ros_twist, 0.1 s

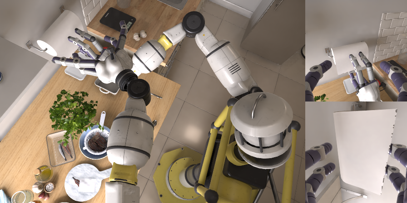R 1017 -281 284, 94 -9 34, 33 -4 -94, 117, tips 29 -71 235, 29 71 234, -29 71 234, -29 -71 234. L 837 -181 496, 85 -50 -17, -50 -86 0, 202, tips 29 159 208, 29 -164 206, -29 -80 235, -29 80 235. Camera 462 322 1295, 4 -40 -91, -93 -35 11

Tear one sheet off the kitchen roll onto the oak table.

right_twist: {linear: {x: -0.003, y: 0.002, z: -0.016}, angular: {x: 0.00, y: 0.00, z: 0.00}}
right_gripper: {position: 0.109}
right_thumb: {thumb_x: 0.000, thumb_y: 0.020, thumb_z: 0.000}
right_index: {index_x: 0.000, index_y: -0.025, index_z: 0.000}
right_middle: {middle_x: 0.000, middle_y: -0.025, middle_z: 0.000}
right_ring: {ring_x: 0.000, ring_y: 0.025, ring_z: 0.000}
left_twist: {linear: {x: 0.000, y: 0.000, z: 0.000}, angular: {x: 0.00, y: 0.00, z: 0.00}}
left_gripper: {position: 0.202}
left_thumb: {thumb_x: 0.000, thumb_y: 0.000, thumb_z: 0.000}
left_index: {index_x: 0.000, index_y: 0.000, index_z: 0.000}
left_middle: {middle_x: 0.000, middle_y: 0.000, middle_z: 0.000}
left_ring: {ring_x: 0.000, ring_y: 0.000, ring_z: 0.000}
